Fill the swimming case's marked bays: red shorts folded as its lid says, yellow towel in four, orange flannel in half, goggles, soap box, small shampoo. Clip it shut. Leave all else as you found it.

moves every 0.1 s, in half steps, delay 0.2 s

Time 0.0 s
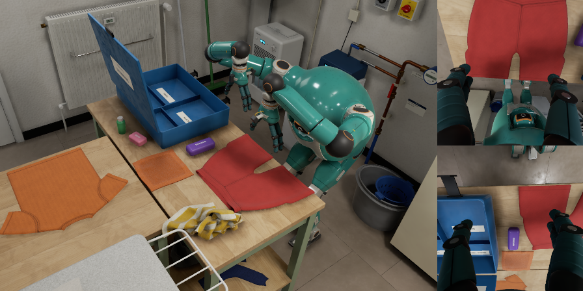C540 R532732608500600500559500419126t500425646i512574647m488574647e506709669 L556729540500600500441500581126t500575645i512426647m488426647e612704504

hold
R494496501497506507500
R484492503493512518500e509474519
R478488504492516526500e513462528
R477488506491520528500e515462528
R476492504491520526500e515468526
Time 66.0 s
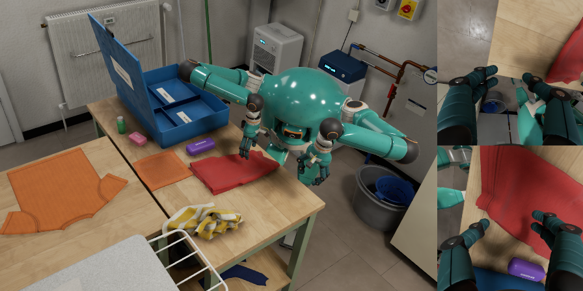C540 R545764563501600500461500408059t500462645i512539646m488539646e481696601 L593744506492599509422488561042t500530646i512471647m488471647e668710505

R484488501500462502500t500498500e495496515 L470508514499482496500
R484490501500462500500t500499500i500499500m500499500 L472508513497482496500t500501500
R486490503500462500500t500501500m500499500 L472508513497480496500
R486490503500462500500t500503500i500497500m500497500 L470508512498480498500i500499500m500499500
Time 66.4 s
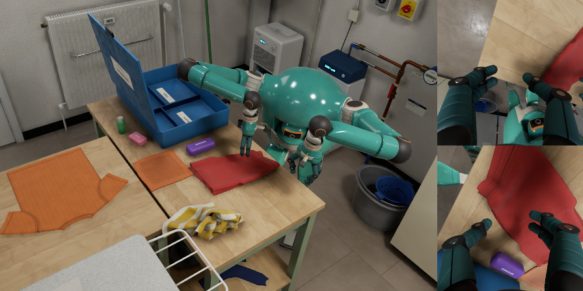C540 R542762564500600500486500401064t500459645i512540647m488540646e479696604 L587746509494600507415491551043t500531646i512470647m488470647e661709504

R486490501500462500500t500506500i500496500m500496500 L468508512498482498500
R486490499500462500500t500503500m500497500 L468506514497482496500t500501500
R486490499500464500500t500505500i500496500m500496500 L468506514497482496500
R486490501500462500500t500511498i500491499m500491499 L468508514499480496500i500499500m500499500
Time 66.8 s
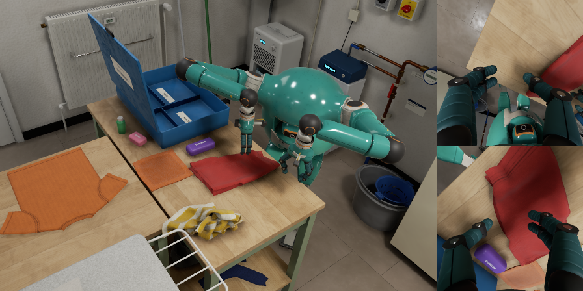C540 R539760564500600500514500401057t500463646i512537647m488537646e477698607 L580747512495600504408494539045t500531646i512470647m488470647e654709503

R486490501500462500500t500503500i500498500m500498500 L466508516499480496500
R486490501500462500500t500507499i500494499m500494499e496498513 L466508516497482496500t500501500
R486490503500462500500t500497501i500501501m500500501 L468508514497482496500
R488490502500462502500 L470508514497480496500
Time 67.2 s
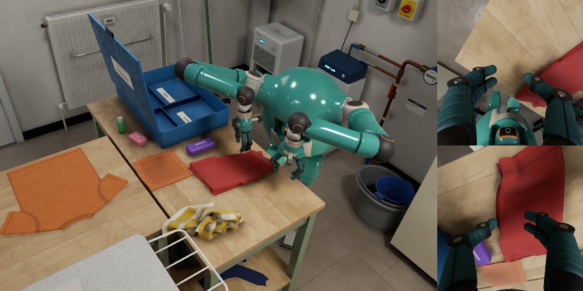C540 R536757564501600500541499409045t500470645i512532646m488532646e476698610 L573749515498600502403497525046t500532646i512469647m488469647e645708504

R490498500500462502500 L474512515500480498500
R491508497500462500500 L476514514500482500500
R491512497500462500500 L477516516500482500500
R492510499500462500500 L477516518500482500500
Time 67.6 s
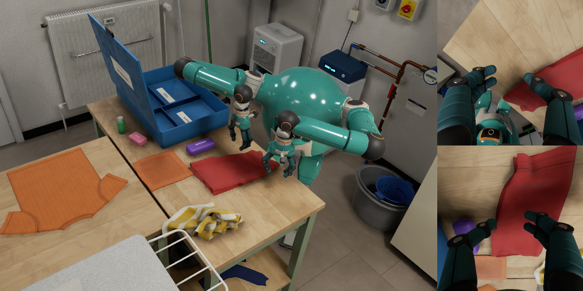C540 R533757564500600500568500427047t500468646i512532647m488532647e475700611 L567752518500600501400500509047t500533646i512469647m488469647e639708505

R492510499500462500500 L475514519500480500500
R493510497500462500500 L475512517500480500500
R493510497500462500500e499500504 L476512514500482500500
R493510497500462500500e499500504 L478514512500482500500
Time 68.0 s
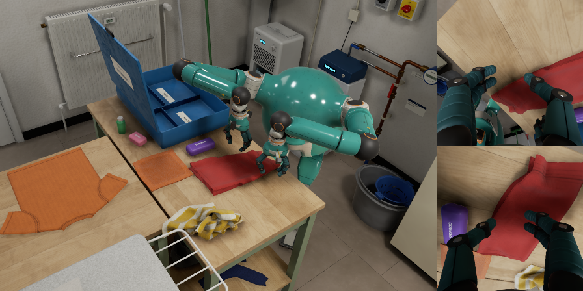C540 R532759564500600500584500446047t500467646i512532647m488532647e474702612 L562754522500600501400500497047t500533646i512469647m488469647e633708506

R491508497500462500500 L480514516500480500500
R489510498500462500500 L481516518500480500500
R491510497498462500500 L481516518500482500500
R493510497500462500500 L481516518500482500500
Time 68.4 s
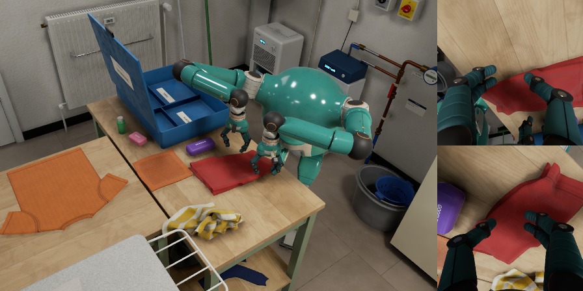C540 R530761563500600500596500472047t500467646i512532647m488532647e474703612 L557757525500600501402500482047t500533646i512469647m488469647e629709507

R493510497500462500500 L479514516500482500500
R491510497500464500500 L477514516500482502500
R491510497500462500500 L477516516500480502500
R491510497500462500500 L479516518500480500500
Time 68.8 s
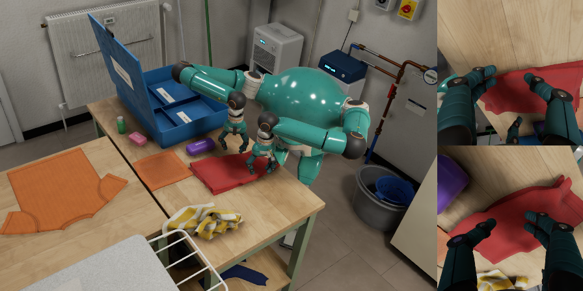C540 R528763563500600500600500500047t500467646i512532647m488532647e473705613 L553761529500600501405500469047t500533646i512469647m488469647e624710508

R491510497500462500500 L479516518500480500500
R491510497498462500500 L479514516500482500500
R489512498500462500500e497502507 L478514514500482500500e478496512
R489512498500462500500 L477514516500482500500
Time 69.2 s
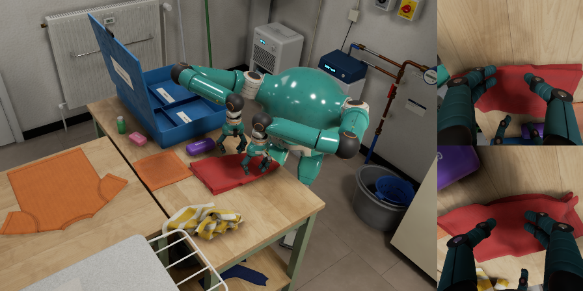C540 R526765562500600500596500528047t500467646i512532647m488532647e472707614 L548764532499600501411500455047t500533646i512469647m488469647e619711510

R491512497500462500500 L477514516500480500500
R494512499500466500500 L476514514500482500500
R496506499500478500500 L484508511500490500500
hold
